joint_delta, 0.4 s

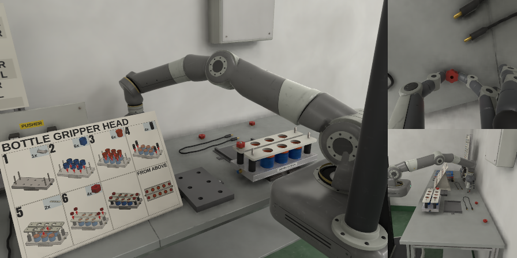R joints -11 66 24 44 -49 88 -59, 766 259 24, 0 0 -100, 47 88 0, 25, tips 0 -27 175, 30 109 169, 0 22 178, -30 108 170. Torso joints 749. Base. Camera -268 625 524, 80 -48 -36, -53 -85 -4

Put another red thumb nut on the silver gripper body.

R500496500501500504498485t500511496i500488506m500482494r500491505 B500500500
